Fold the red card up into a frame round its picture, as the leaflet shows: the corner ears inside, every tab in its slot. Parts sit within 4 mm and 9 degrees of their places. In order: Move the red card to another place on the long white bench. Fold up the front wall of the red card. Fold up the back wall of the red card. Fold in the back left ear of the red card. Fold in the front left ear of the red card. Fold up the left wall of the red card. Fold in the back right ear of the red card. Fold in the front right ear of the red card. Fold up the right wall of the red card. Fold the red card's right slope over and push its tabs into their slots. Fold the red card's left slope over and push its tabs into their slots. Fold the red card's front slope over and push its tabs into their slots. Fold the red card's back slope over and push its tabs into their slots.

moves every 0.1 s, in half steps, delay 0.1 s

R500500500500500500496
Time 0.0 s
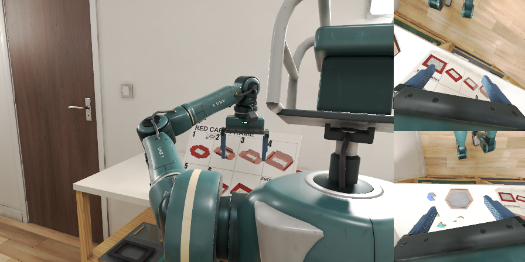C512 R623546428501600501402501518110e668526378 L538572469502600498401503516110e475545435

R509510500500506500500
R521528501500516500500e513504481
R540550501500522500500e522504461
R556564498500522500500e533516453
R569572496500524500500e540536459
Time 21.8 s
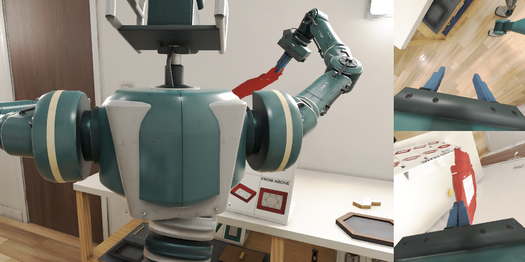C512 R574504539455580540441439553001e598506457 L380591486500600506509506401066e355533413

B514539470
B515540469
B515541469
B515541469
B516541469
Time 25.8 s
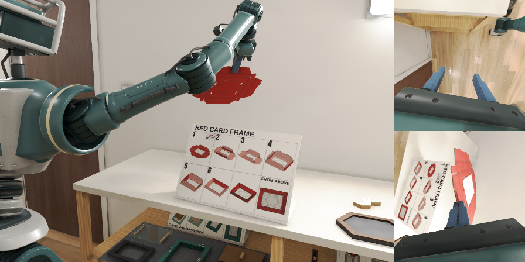C512 R532504518490580560487440579001e500506438 L348591598504600505445506417066e282533557

hold
hold
hold
E504507
E518529
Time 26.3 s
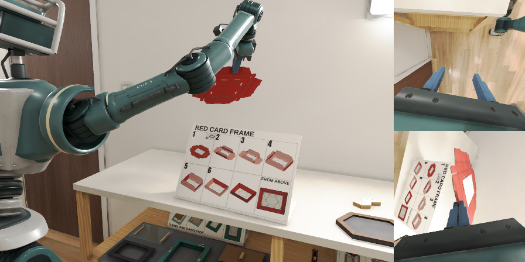C512 R532504518490580560487440579001e500506438 L348591598504600505445506417066e282533556

E537561
E554589
E561602
E554592
E537562
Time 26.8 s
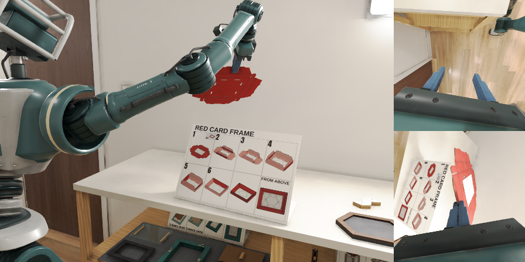C512 R532504518490580560487440579001e500506438 L348591598504600505445506417066e282533556

hold
hold
hold
hold
hold
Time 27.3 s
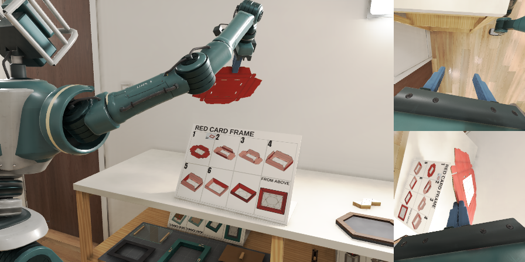C512 R532504518490580560487440579001e500506438 L348591598504600505445506417066e282533556

hold
R480498510500498500500
R460498523500494500500
R438494536500488500500
R423492546500486500500
R412494547500484500500
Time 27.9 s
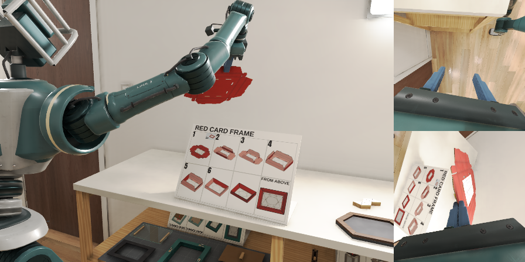C512 R523503523487580559483440578001e500506439 L348591598504600505445506417066e282533556

R410500544500484500500
R413504540500484500500
R412504543501484502500e495492516
R410506544501484502500e494490519
R410508544500484500500e492490524
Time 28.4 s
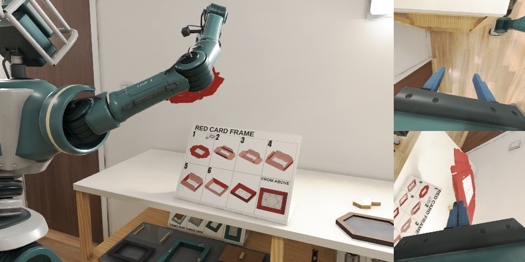C512 R500503535479580556472440575001e499505443 L348591598504600505445506417066e282533556

R408508545500484500500e491492531
R408510545500484500500e491492534
R410514544501484502500e491494534
R411522541501484502500
R412530534500484500500
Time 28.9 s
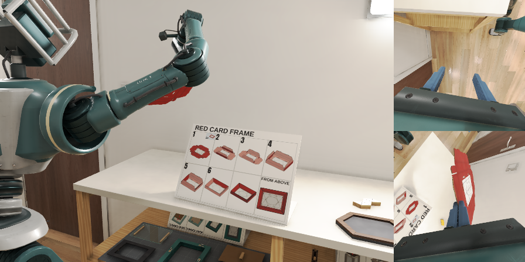C512 R476506547471580553462440570001e497502451 L348591598504600505445506417066e282533556

R412536530502484499500
R418548524502484499500
R428564521500484500500
R439574518498484501500e501516520
R448578513497484499500
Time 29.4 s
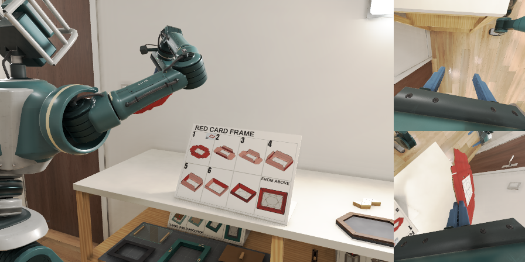C512 R455519554464580548452440564001e496504459 L348591598504600505445506417066e282533556

R454582508495484496500
R462590504492484493500
R469594505492484493500
R473598505492484493500
R479598504494484492500e498526526
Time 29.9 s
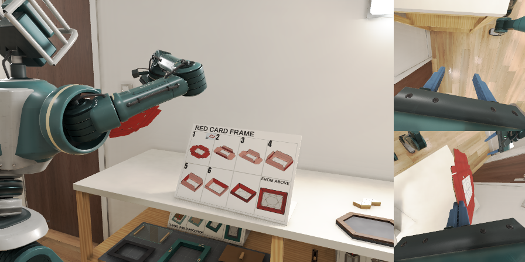C512 R444542556462584538440446559001e496510466 L348591598504600505445506417066e282533556

R485598501494484492500e497524524
R487600497494484492500
R487602493494486492500
R489598492493486490500
R490588494495484489500
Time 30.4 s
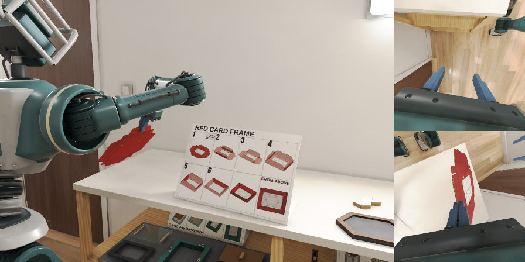C512 R440569555464589527429454553001e495518472 L348591598504600505445506417066e282533556

R492566497496486493500
R496546497497492495500
R504540498497496495500
R512548496e501512502
R521568494498500496500
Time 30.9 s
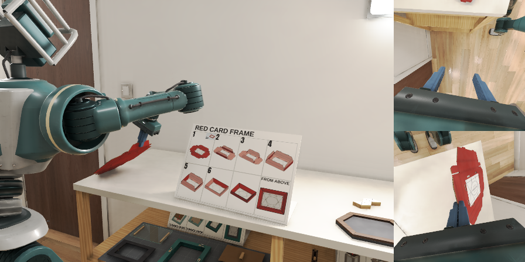C512 R439584554467592521422461548001e494525477 L347591598504600505445506417066e282533556

R526584489497500495500
R524594485495500494500
R522594486496500493500
R519588488496500493500
R514580488497500495500e496526509
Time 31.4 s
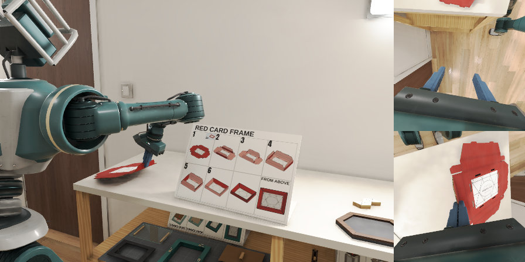C512 R445607551472594518420466549001e495533477 L348591598504600505445506417066e282533556

R509562491497502495500
R506542495
R504526498499500498500
R502518499499500498524
hold
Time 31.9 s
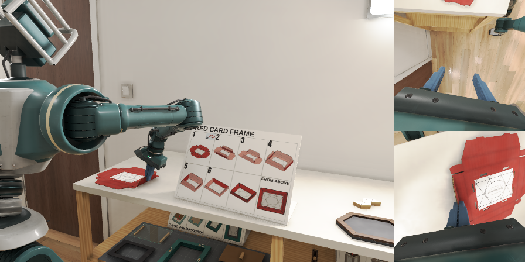C512 R447619549474595516419470550001e494538479 L348591598504600505445506417066e282533556

R500502500500500500500
hold
hold
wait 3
R500494500
R507462496
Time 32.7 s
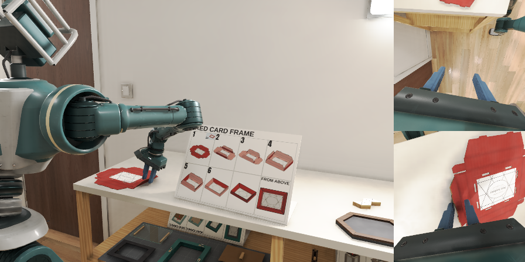C512 R447620549475595516419470550025e494539479 L348591598504600505445506417066e282533556

R513434495
R509446495
R503480496
hold
hold
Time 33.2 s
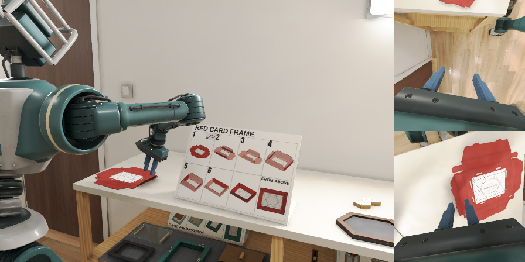C512 R449610548475595516419470550025e496534476 L348591598504600505445506417066e282533556

R495496503495512507500 L515508486
R489494505490526516500 L534518469
R487494509486532521500 L554528452500498500500
R485496510486532521500 L566532441
R480496513486532521500 L574532433
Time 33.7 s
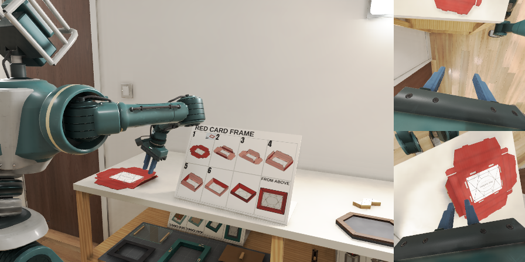C512 R447609550468594515430466563025e496536476 L354594592504600505445506416066e285534558

R478496514488532520475 L572534429
R478498514488532520500 L573534429500498500500
R480500513488532520500 L576534429e567508533
R480502513488532520500e495508507 L580536432e576508535
R478506514488532520500 L581538434e583512530
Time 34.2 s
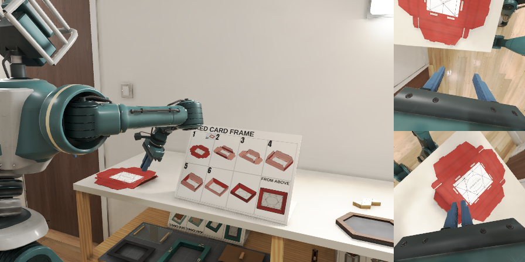C512 R442608554456588515458465584004e495539478 L373603574504600505447506416066e299536566

R478506514488530520500 L583538435499498498500
R477504512488530520500 L587534437
R479504511488532520500 L588532439
R479506511486532521500 L584532441
R480508513486532521500 L580532445500498500500
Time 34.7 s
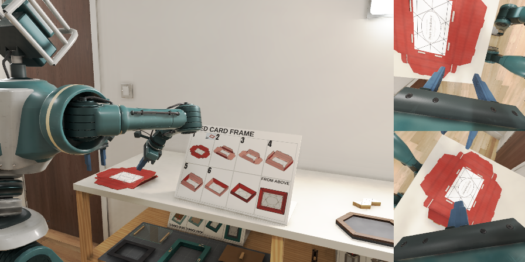C512 R437609558445581519490470595000e494542479 L395612557504600505447506415066e323541572

R478508514488532520500 L572528452
R480508513488532520500 L555520463
R480506513488532520500 L536514475499500498500
R480508513488532520500 L519508488
R478508514488532520500
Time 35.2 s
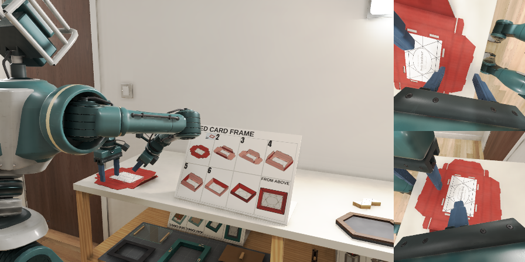C512 R432612562438573527522483596000e493547479 L411619546504600505448506415066e343547570

R480508513488532520500
R480508513488530520500
R485508510490524516500
R490506507494516510500e497500504
hold
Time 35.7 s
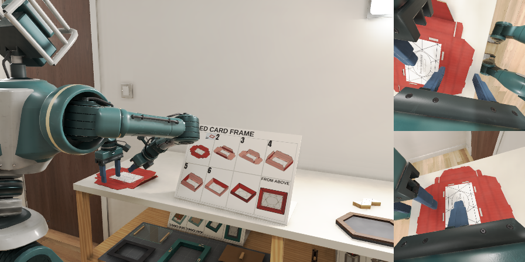C512 R428614565434566537549499587000e492550479 L412619545504600505448506415066e344548570

hold
R500500500500500500500
hold
R500502500
R496516505 L503508501
R491530509 L503518501
R490532507 L501522502
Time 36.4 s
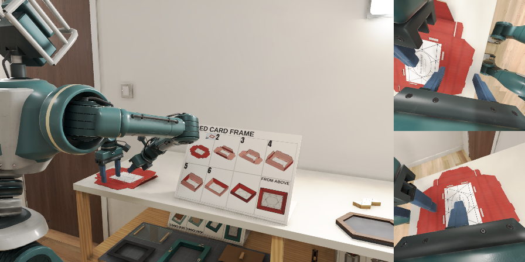C512 R427615566434565538551501586000e492551480 L412619545504600505448506415066e344548570

R494524505 L501522502
R496524502 L501524502
R500528500 L501526502
R502526495 L502518504
L505510509
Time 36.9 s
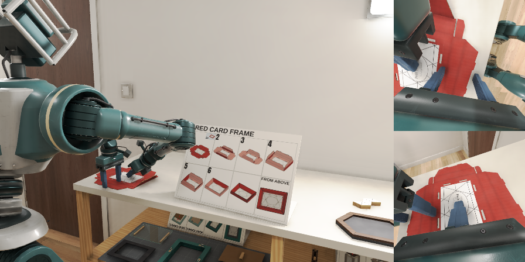C512 R425621567434564539552501586000e489555482 L412625546504600505448506415066e344551569

R502526495 L510510515
L514508522
L513504520
L508502516
L507496514
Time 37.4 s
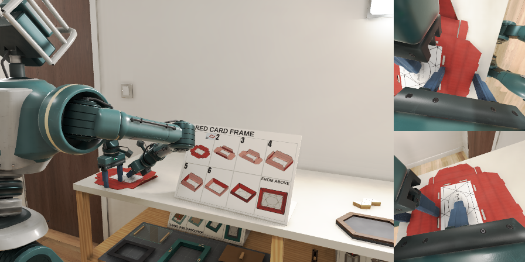C512 R426621567434563540552500586000e489556481 L413625547504600504448505415067e345551569

L506488512
L506482512e504482503
L506478512
L504480507
L505478511
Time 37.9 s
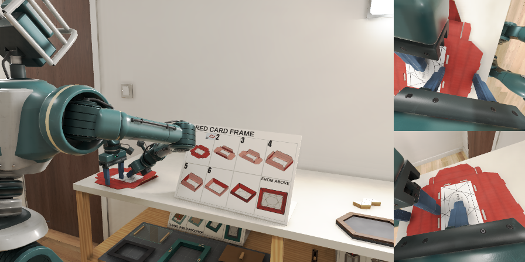C512 R426621567434563540552500586000e489556481 L414622549504600505448506415066e345548569

L506478515
L508476520
L510476524497500495500
L512478528492500488500
L515486533487500480500
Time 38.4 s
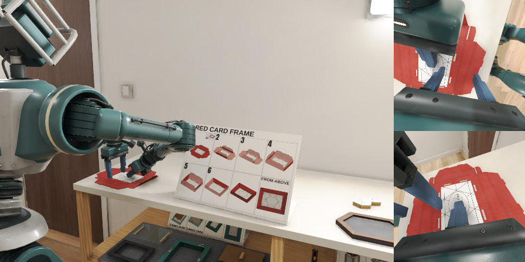C512 R426621567434563540552500586000e489556481 L416616553506600504448506415066e344545570

L517494538484500472500
L519502542481500467500
L521508545481500467500
L517522543480500470500
L513532534483500471500
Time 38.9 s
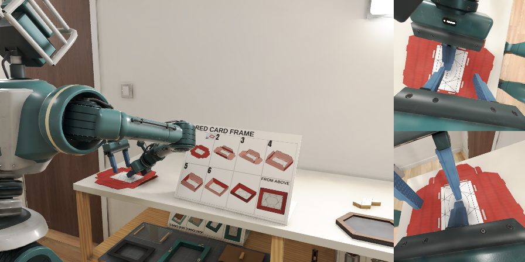C512 R426621567434563540552500586000e489556481 L421615562529595490450506414066e332550571

L506534520490500480500
L501524506
L501496502
L498466505
L503438514
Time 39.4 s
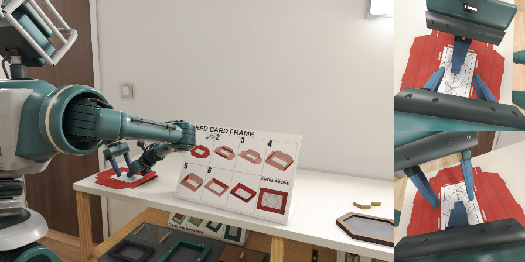C512 R426621567434563540552500586000e489556481 L423620566542589482450506413066e327556570

L510428524
L520438539
L526460552499500503500
L534490561504500512500
L539514563507500523500
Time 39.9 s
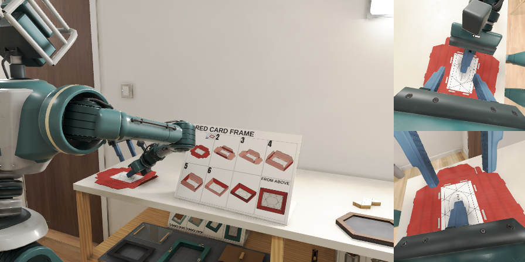C512 R426621567434563540552500586000e489556481 L426605574541589482451506413066e330549571

L543536557511500530500
L540552547514502531500
L533562530513502529500
L525564519513500529500
L518552509513500529500
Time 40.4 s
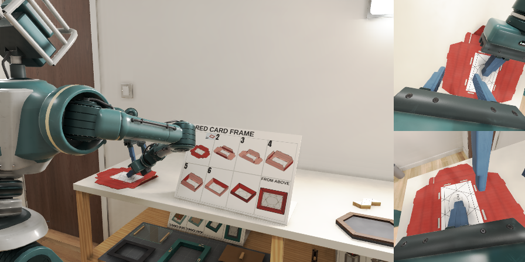C512 R426621567434563540552500586000e489556481 L435614586519598490449501414066e356548566

L513534504513502529500
L507518501509502518500
L503508501
hold
hold
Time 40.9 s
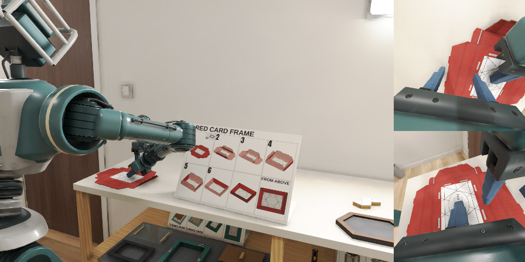C512 R426621567434563540552500586000e489556481 L437621587501600498448499415066e372550558

hold
hold
L502502504
hold
hold
L501504502
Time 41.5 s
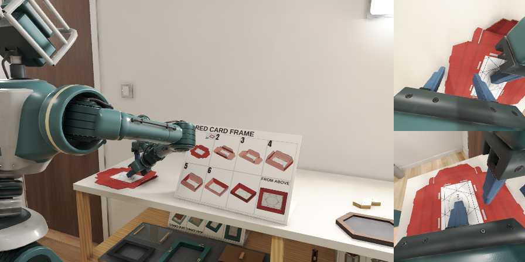C512 R426621567434563540552500586000e489556481 L438621587501600499448499414066e372550558

hold
hold
L488514508502500499508
L478526514
L479530515502498499500
L493524508
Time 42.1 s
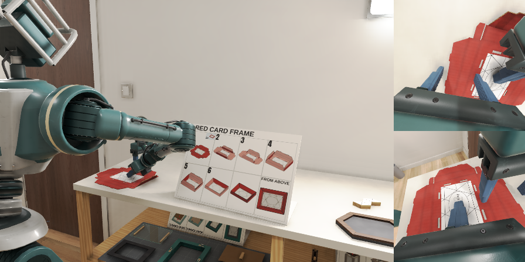C512 R426621567434563540552500586000e489556481 L435623589501600499448500414074e370551559

L499520503
L499520503502500499500
L499524503
L498528501504500498492
L497528499
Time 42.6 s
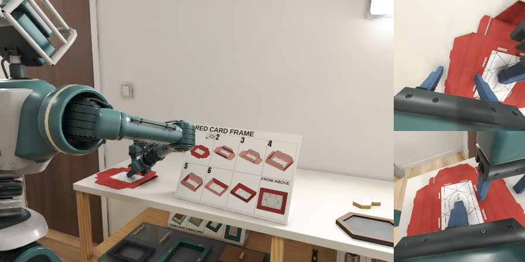C512 R426621567434563540552500586000e489556481 L434626590502600500449501414074e369552559

L498528501504500498492
L499528503504500500492
L502528504504500498493
L502528504504500498500
hold
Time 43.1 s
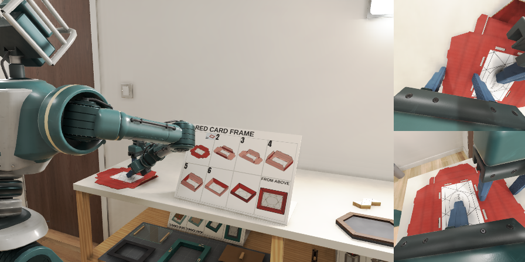C512 R426621567434563540552500586000e489556481 L433626589501600500449501414062e368552560

L502530504504500498505
hold
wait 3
L501530502505500497492
L501528502507500496500
L501528502511500495500
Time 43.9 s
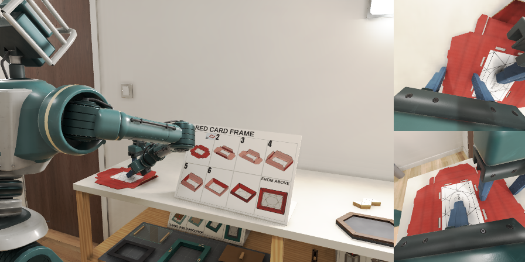C512 R425621567434563540552500586000e489556481 L434625589502600501449502414059e368552560

L499528498511500495500
L499526498511500495500
L499526498511500495500
L501526502513500491500
L500526500515500490500
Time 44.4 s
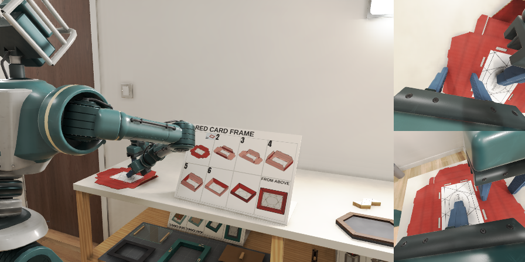C512 R426621567434563540552500586000e489556481 L434625589506599509449511415054e363551563

L500526500516500492500
L500526500514500493500
hold
hold
hold
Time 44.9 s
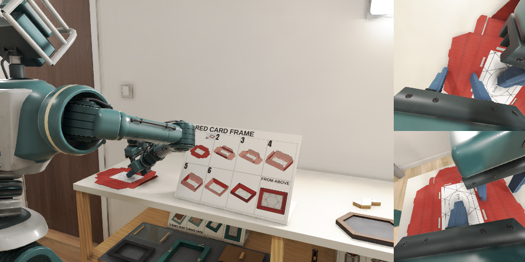C512 R426621567434563540552500586000e489556481 L434624589512598518450521416053e358549565

L503512501496500502521
L505498504489500505500
L505494506484500508500
L505498504481500512500
L503506505481500512500
L502512504484500508500
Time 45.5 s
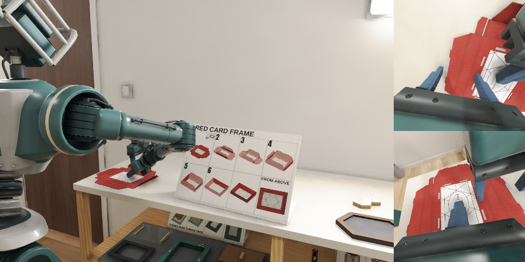C512 R426621567434563540552500586000e489556481 L434623589505600507449509414074e363550563

L501518502
L499522498
L500524500
L501526502
L499530503502500499500
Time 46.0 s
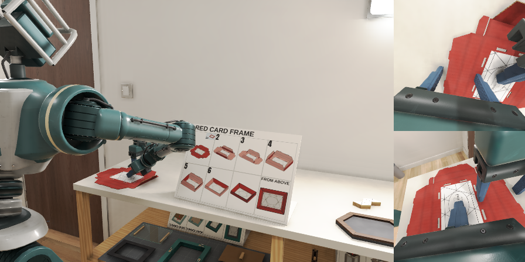C512 R426621567434563540552500586000e489556481 L434626589502600500449501414074e368552559

L498534501504500498492
L497536499
L496536497
L498534501504500498492
L499534498505500497500
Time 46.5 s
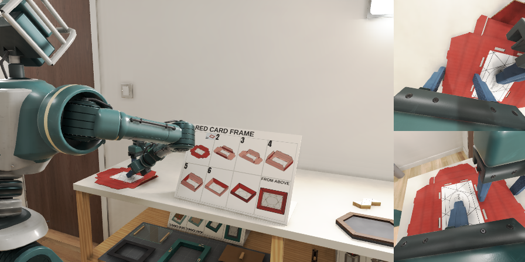C512 R425621567434563540552500586000e489556481 L434626588502600500449501414067e368552560

L499536498505500497492
hold
L499536498502500499492
hold
hold
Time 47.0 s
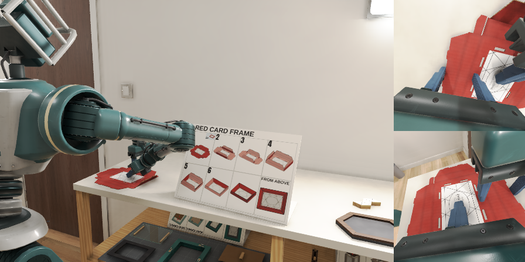C512 R425621567434563540552500586000e489556481 L434625588502600501449502414063e367552560

L499536498504500498500
hold
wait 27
L497534499507500496500
L497532499511500495500
L497532499512500494500
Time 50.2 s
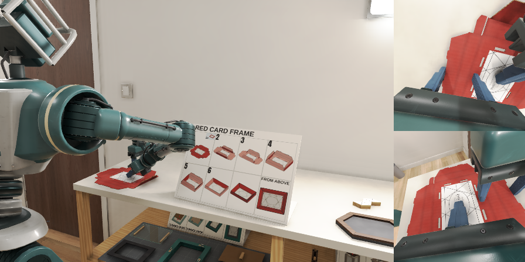C512 R426621567434563540552500586000e489556481 L434625588503600503449504414063e366552561

L497532499512500494500
L497532499514500493500
L497532499516500492500
L496530497516500492500e474498511
L496530497516500492500
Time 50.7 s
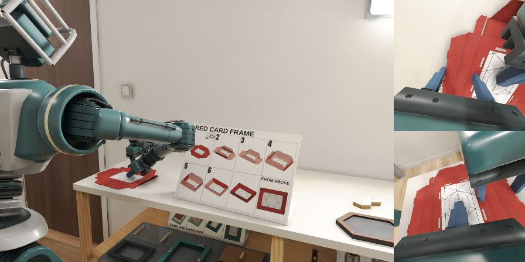C512 R426621567434563540552500586000e489556481 L434624588509599513449516415062e361550564

L496532497512500494500
L496534497509500495500
L496534497505500497500
hold
hold
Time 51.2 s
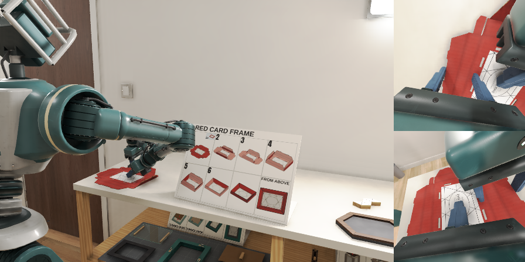C512 R426621567434563540552500586000e489556481 L434623588513597520450524417062e357548566

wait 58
L496516497498500501500
L496498497493500504500
L495488494485500510500
L495476489476500515495
L494472485472500516500
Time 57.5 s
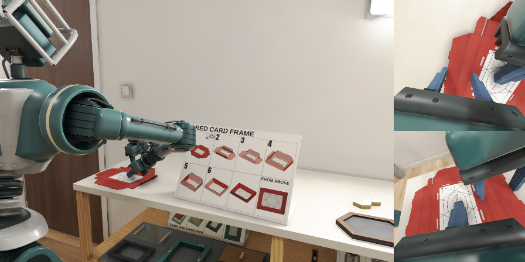C512 R426621568433563540552500586000e489556481 L433621588509599513450516415056e358547566

L494472485473500514504
L493476477481500503500
L489482470487500493508
L484488465487500480500
L481494463483500471505
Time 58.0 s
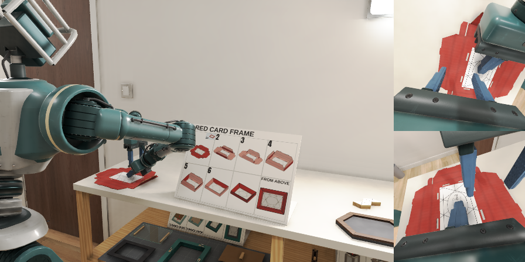C512 R426621567434563540552500586000e489556481 L431615581506600496449499414061e359545565

L477504460479500468500
L476510458479500468500
L481522463479500468500
L485530472483500471500
L492534484489500483500
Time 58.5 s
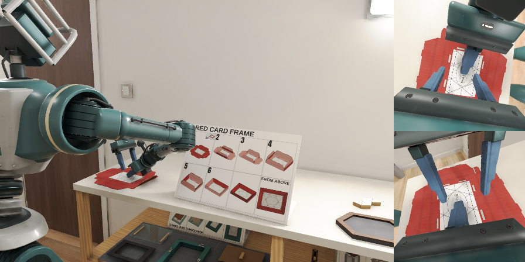C512 R426621567434563540552500586000e489556481 L426617570533592479449499414066e337551570

L495524496
L498496501
L495464503
L491438496
L484430486
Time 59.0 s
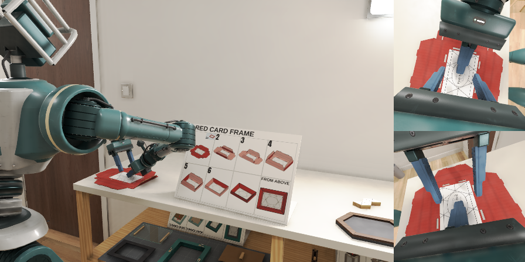C512 R426621567434563540552500586000e489556481 L424616569538589476448499414066e332554570

L474440471
L461458459501500502500
L455488451507500510500e465474502
L456516449513500520508e490476503
L461540450515500526500
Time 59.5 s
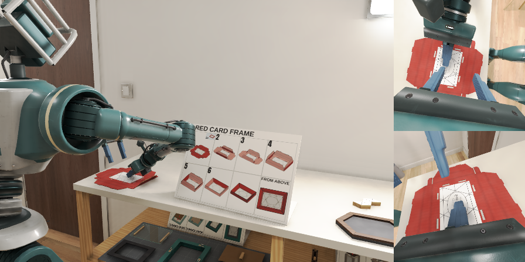C512 R426621567434563540552500586000e489556481 L415605559534592480449500414066e323547571

L469554457517500525500
L479562468519498524500
L492564475518498527500
L500552487518500527500
L504536494517500525500
